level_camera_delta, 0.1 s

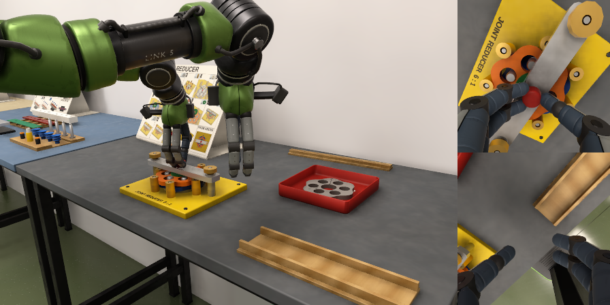R 7 207 634, 0 100 0, 10 0 -100, 45, tips 0 -32 146, 12 31 146, -12 30 147. L -126 271 865, 1 100 1, 28 -1 96, 14, tips 0 16 144, 12 -14 146, -12 -15 145. Base. Camera 1202, -1 29 96, 100 4 0

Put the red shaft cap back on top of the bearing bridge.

R501501501500500500501t500500500i500500500m500500500 L499508501500500500487t500487495i500510497m500510496 B500500500
